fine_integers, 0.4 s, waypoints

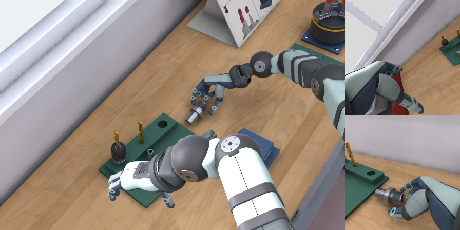R 557 -515 26, 22 63 -74, 95 -32 0, 30, tips 13 10 104, 13 68 105, 5 36 63, -8 34 56. L 509 -18 347, 0 0 -100, -100 0 0, 81, tips 13 10 103, 18 -89 104, 3 -89 105, -11 -90 102. Base. Camera 258 470 1229, 23 -59 -77, -94 -35 -1
55657,-51458,2650,-21149,-15110,-8140,2968,1290,1009,10426,1293,6850,10530,494,3623,6259,-825,3375,5559,50894,-1829,34684,-22208,22214,44,8060,1259,1028,10332,1776,-8899,10427,335,-8948,10526,-1057,-9014,10208,0,0,0

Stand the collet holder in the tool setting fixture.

55595,-51411,2688,-21143,-15117,-8152,2272,1290,1609,10425,1293,6350,10530,495,3624,6270,-899,3374,5570,50884,-1804,34691,-22207,22212,30,8060,1259,1028,10332,1776,-8899,10427,335,-8948,10526,-1057,-9014,10208,6,-1,0
